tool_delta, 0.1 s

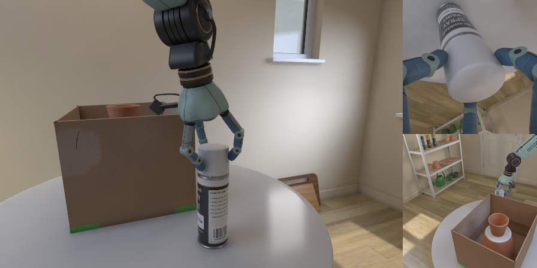R 22 142 469, 19 96 22, 66 -29 70, 58, tips 0 -36 146, 34 20 146, -31 19 146. Camera 337, 0 21 98, 100 0 0

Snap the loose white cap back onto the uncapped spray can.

R500503495500500500485t500514496i479488493m519489494
